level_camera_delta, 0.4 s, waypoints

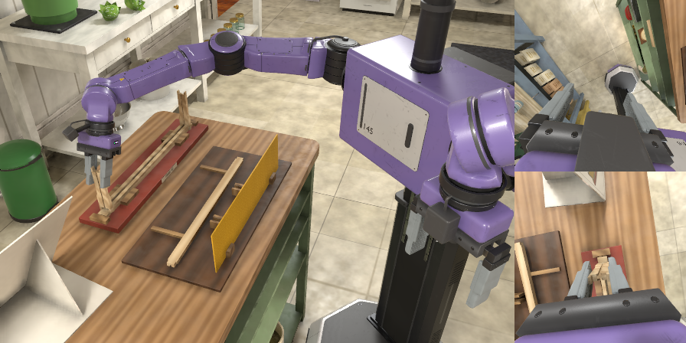R -409 770 997, -13 93 -35, -93 1 37, 31. L 235 496 449, 0 100 0, -51 0 86, 94. Base. Camera 899, -1 60 80, 100 2 0

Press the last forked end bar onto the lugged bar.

R499510499500500500485 L500500500
